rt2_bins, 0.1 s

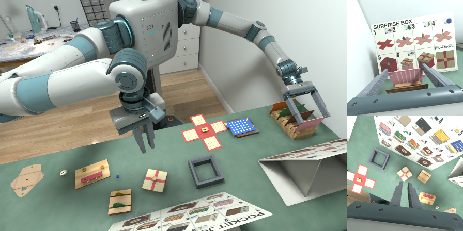R 513 -407 260, 1 -2 -100, -21 -98 2, 18. L 835 232 125, 79 -46 -41, -50 -86 0, 119. Base. Camera 804 -549 707, -52 46 -72, 70 71 -4

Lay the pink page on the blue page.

0 128 128 128 128 128 128 219 129 127 133 128 128 128 26 128 128 128
